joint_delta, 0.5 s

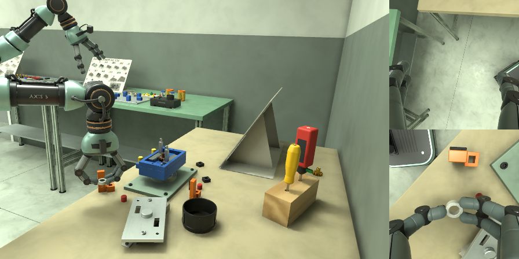R joints -6 4 92 4 -86 2, 383 -263 60, 0 0 -100, 100 -3 0, 16, tips 0 -19 129, 12 15 130, -12 14 130. L joints 1 10 134 10 -106 53, 462 260 340, 47 0 -88, -62 -71 -33, 126, tips 0 75 145, 12 -74 147, -12 -74 147. Torso joints 938. Base. Camera 253 -966 418, 48 83 -28, 87 -49 5

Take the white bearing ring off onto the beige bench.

R466520431522602493486t500503499i500497499m500497499 L500499499499500499500 B500500500
